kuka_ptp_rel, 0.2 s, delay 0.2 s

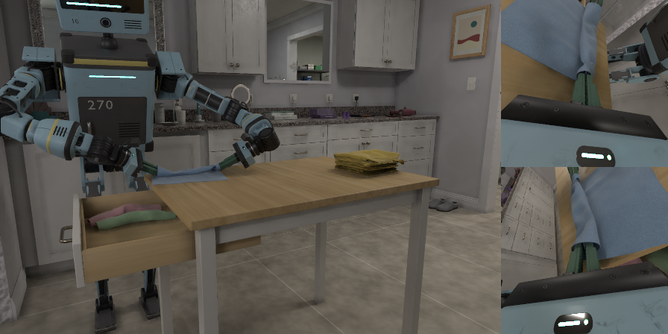R joints 91 24 -101 94 123 -22 142, 408 97 784, -13 87 -47, 89 -11 -45, 8. L joints 67 54 -52 65 125 -97 98, 438 340 786, -34 -81 -47, -88 10 46, 2. Torso joints 405. Base. Camera 1630 -150 1017, -87 45 -18, 46 89 -1

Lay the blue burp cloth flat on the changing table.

R: PTP_REL {A1 0.48, A2 0.54, A3 -0.41, A4 0.57, A5 -0.22, A6 -0.14, A7 0.38}
R: GRIP(2.6)
L: PTP_REL {A1 -0.03, A2 -0.03, A3 -0.01, A4 -0.05, A5 -0.02, A6 0.01, A7 -0.05}
L: GRIP(0.0)
